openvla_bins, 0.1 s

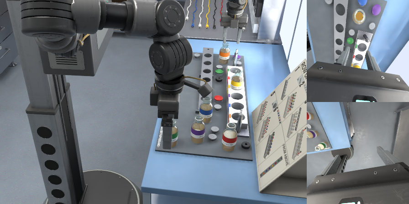R 38 66 939, 0 82 58, -9 58 -81, 110. L 347 -275 1671, 0 82 57, 99 8 -12, 48. Base. Camera 915, 0 -82 -58

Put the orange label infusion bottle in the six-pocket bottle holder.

128 128 128 128 128 128 255 127 120 143 128 128 128 111 128 128 128
